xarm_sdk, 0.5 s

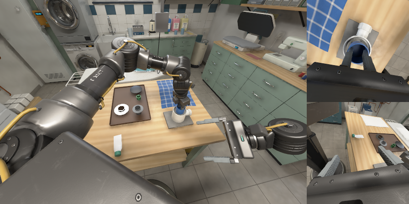R 345 -57 261, -26 85 -45, 78 46 42, 110. L 584 69 127, 15 -14 -98, -67 -74 0, 28. Base. Camera 122 35 622, 62 31 -72, 45 -90 0
right.set_servo_cartesian([344.6, -56.5, 261.4, 137.4, -51.8, 156.4])
right.set_gripper_position(850)
left.set_servo_cartesian([583.8, 69.2, 127.5, 180.0, -11.9, -42.2])
left.set_gripper_position(213)
base.move(0.0, 0.0, 0.0)

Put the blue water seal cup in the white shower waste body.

right.set_servo_cartesian([345.0, -56.3, 261.3, 137.4, -51.8, 156.4])
left.set_servo_cartesian([583.7, 70.2, 64.7, 180.0, -11.9, -42.3])
left.set_gripper_position(241)
